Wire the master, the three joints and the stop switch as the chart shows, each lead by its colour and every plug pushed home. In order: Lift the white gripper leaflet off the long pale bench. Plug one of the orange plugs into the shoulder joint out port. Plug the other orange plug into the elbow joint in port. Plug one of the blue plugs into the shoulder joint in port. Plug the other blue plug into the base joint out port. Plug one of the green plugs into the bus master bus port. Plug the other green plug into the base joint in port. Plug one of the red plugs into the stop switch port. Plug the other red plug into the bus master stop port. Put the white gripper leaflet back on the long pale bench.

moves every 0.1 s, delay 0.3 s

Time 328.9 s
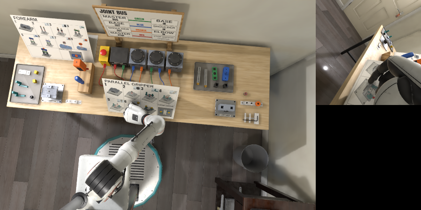C582 R466836289505592539401500511059t522512677i521621679m509562605r486557593l470555584e453695215

R501500510t498490501i500509501r500501496
R501500507t498489501i499511501m500500496r500501496l500501497
R501500506t498491501i499508501m500500496r500501496l500501497
R501500506t498493500i499506500m500501497r499502498l500501498
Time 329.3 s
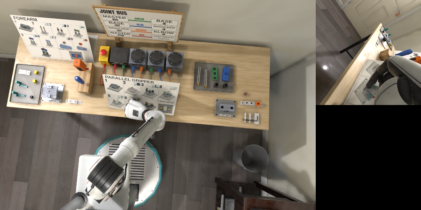C582 R466836295505592539401500511033t524529676i522605677m509562598r486557588l470556579e454697218

R500500505t499494500i500505500m500501501r499502500l500500501
Rm500500504r500501503l500500503
Rt499496500i500503500m500500505r500500504l501499504
Rt498496500m500500504r500499504l501499503
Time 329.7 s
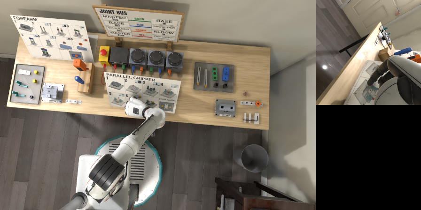C582 R467836297505592539401500511049t523519677i522615678m509562593r486558583l470557575e455697220

Rm500500504r500499503l501499503
R501499498500501500500t498497500i499502500r500499502
R501496487t498491501i499508501m500500503r500499502l500500502
R502492474500500501500t499480500i500518500m500500504r500500503l500500503
